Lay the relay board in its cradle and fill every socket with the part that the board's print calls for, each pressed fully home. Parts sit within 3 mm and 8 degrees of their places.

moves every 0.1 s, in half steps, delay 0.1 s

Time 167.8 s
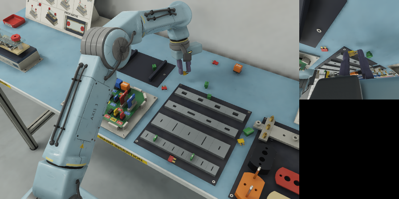C548 R524673436509594468595501532019e471607389

R504526505
R500514500
R498510499
R498510499
R498508499
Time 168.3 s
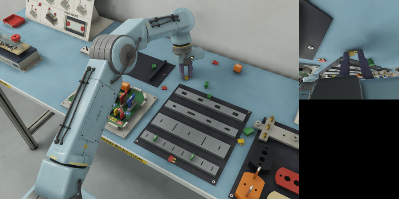C548 R525677436509594467596501529019e472610390

R499506502
hold
hold
R500506500502500501515
R498502499502500501508
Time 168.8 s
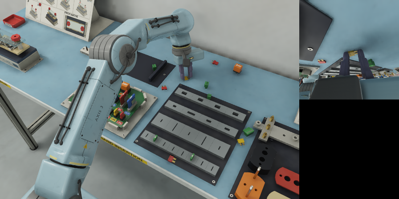C548 R525678436509594468596500529020e472609390

R497496498
R497488498499498502500
R496476499500492500500
R496470499504484498500
R497476498507466493500e468452482
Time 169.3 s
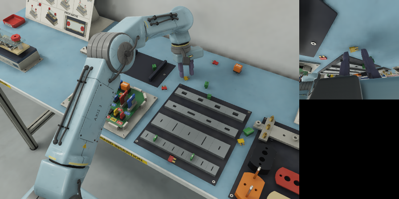C548 R523673436511595469594500535028e470605388

R496490495511446488500
R496496495508430481503
R497496490506422477500
R496498492500418473500
R494496491495418466495
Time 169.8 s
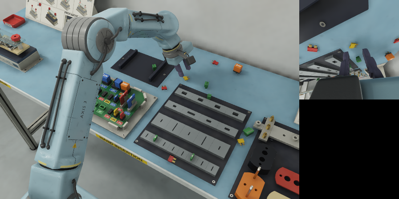C548 R523672434541591492553484583031e459589379

R492496494489420460500
R493496493486424458500
R494498495482432457500
R495498494479442458500
R495500496482458467500
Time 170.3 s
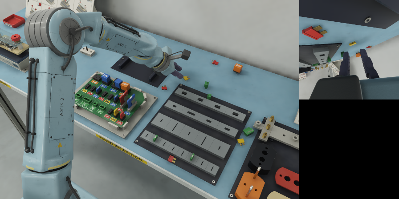C548 R521671432570569519480494598026e440584379

R495498496489474477500
R500498497495488486500
hold
R502500501498500499500
R500500500
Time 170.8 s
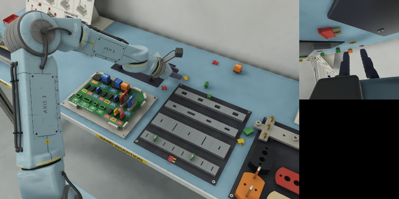C548 R521671432574563522471500596026e430589383

hold
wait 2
R503504500500498500500
R506506502
R512512504
R519518504
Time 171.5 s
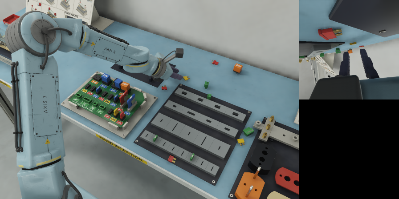C548 R521672432574563523470500595026e430590384

R524522505
R524520505
R519516504
R514512505
R507506507
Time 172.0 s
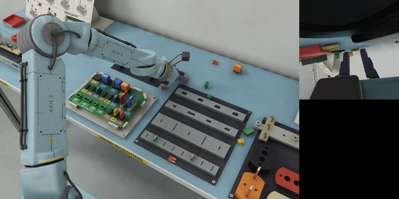C548 R527677433574564523470500595026e433595388

R501504508
hold
hold
R502504501500500500475
hold
